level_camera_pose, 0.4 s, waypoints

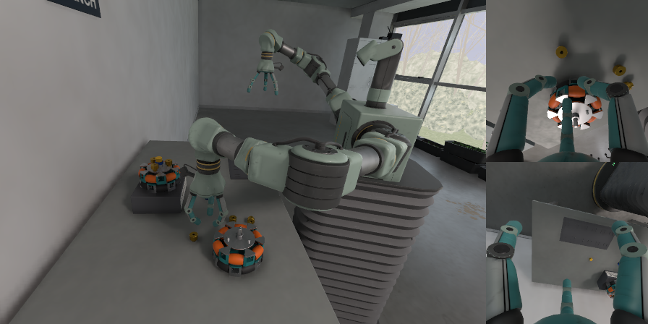R 118 148 1277, 0 100 0, -20 0 -98, 142, tips 0 -82 147, 71 41 147, -71 41 147. L -70 414 530, 0 100 0, 7 0 100, 39, tips 0 27 146, 24 -14 147, -24 -14 146. Base. Camera 513, 3 41 91, 100 -7 0
R530537569500600500480500402142t500500500i500500500m500500500 L482603383500600500507500600039t500500500i500500500m500500500 B500500500

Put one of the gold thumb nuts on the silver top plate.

L472615387500600500459500591039t500501500
